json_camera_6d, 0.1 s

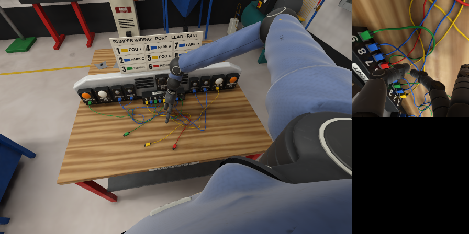R -47 -74 1084, -15 45 88, -23 85 -47, 57, tips 0 -12 177, 15 124 157, -15 10 178. Base. Head -30 53. Camera 1751, 0 -60 -80
{"arm": {"position": [-0.047, -0.074, 1.084], "rotation": [0.962, 0.271, 0.022, -0.229, 0.851, -0.473], "gripper": 0.057, "thumb": [0.000, -0.012, 0.177], "index": [0.015, 0.124, 0.157], "middle": [-0.015, 0.010, 0.178]}, "base": [0.000, 0.000, 0.000], "head": [-0.532, 0.918]}

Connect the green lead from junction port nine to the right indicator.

{"arm": {"position": [-0.090, -0.053, 1.066], "rotation": [0.982, 0.114, 0.151, -0.024, 0.866, -0.499], "gripper": 0.058, "thumb": [0.000, -0.012, 0.177], "index": [0.015, 0.128, 0.153], "middle": [-0.015, 0.010, 0.178]}, "base": [0.000, 0.000, 0.000], "head": [-0.531, 0.918]}
